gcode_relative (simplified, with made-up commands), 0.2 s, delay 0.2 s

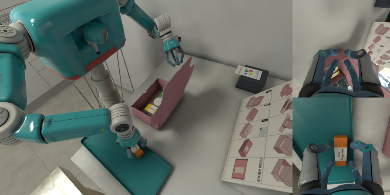R 495 -241 42, 0 0 -100, 83 56 0, 62, tips 0 -37 123, 37 0 123, 0 38 123, -36 0 123. L 443 229 134, 55 -20 -81, 65 72 26, 26, tips 0 20 123, 20 0 123, 0 -20 123, -20 0 123. Base. Camera 720 -349 605, -45 47 -76, 80 59 -11

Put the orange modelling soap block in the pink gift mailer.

T1 G91 G1 X0.5 Y-0.3 Z-2.3 A0.0 B0.0 C0.0 S63.0
T1 M100 (thumb) 0.0 -1.2 0.2
